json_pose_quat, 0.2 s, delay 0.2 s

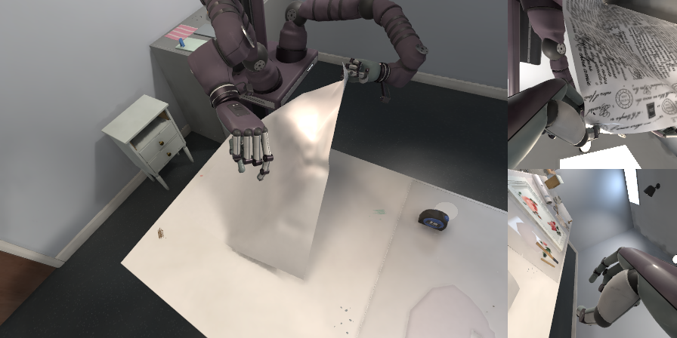R 442 -773 1312, 25 -52 -82, 92 -14 37, 29, tips 15 10 140, 15 73 140, 6 35 80, -9 32 70, -22 32 63. L 485 -284 1244, -14 -83 54, 98 -2 22, 0, tips 9 -34 140, 16 -45 142, 7 -38 65, -9 -36 58, -23 -35 52. Camera 664 -994 1754, -40 42 -81, 83 54 -13
{"right": {"position": [0.442, -0.773, 1.312], "rotation": [0.294, 0.753, 0.585, -0.066], "gripper": 0.029, "thumb": [0.015, 0.010, 0.140], "index": [0.015, 0.073, 0.140], "middle": [0.006, 0.035, 0.080], "ring": [-0.009, 0.032, 0.070], "little": [-0.022, 0.032, 0.063]}, "left": {"position": [0.485, -0.284, 1.244], "rotation": [0.650, 0.403, 0.259, -0.590], "gripper": 0.000, "thumb": [0.009, -0.034, 0.140], "index": [0.016, -0.045, 0.142], "middle": [0.007, -0.038, 0.065], "ring": [-0.009, -0.036, 0.058], "little": [-0.023, -0.035, 0.052]}}

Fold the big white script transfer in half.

{"right": {"position": [0.386, -0.758, 1.311], "rotation": [0.239, 0.839, 0.485, -0.055], "thumb": [0.015, 0.010, 0.139], "index": [0.015, 0.074, 0.140]}, "left": {"position": [0.485, -0.285, 1.242], "rotation": [0.638, 0.376, 0.288, -0.608], "thumb": [0.015, -0.044, 0.137], "index": [0.017, -0.033, 0.137], "little": [-0.023, -0.035, 0.053]}}
